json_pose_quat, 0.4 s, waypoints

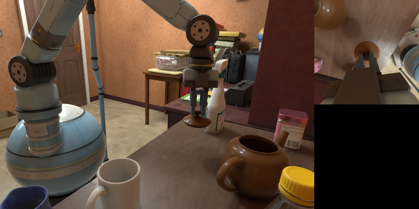R 583 592 132, 8 -2 -100, -22 -97 0, 18. Camera 1104 361 329, -93 19 -31, 19 98 2
{"arm": {"position": [0.583, 0.592, 0.132], "rotation": [0.004, 0.993, -0.113, 0.040], "gripper": 0.018}}

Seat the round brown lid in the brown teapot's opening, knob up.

{"arm": {"position": [0.688, 0.607, 0.187], "rotation": [0.008, 0.987, -0.153, 0.044], "gripper": 0.000}}
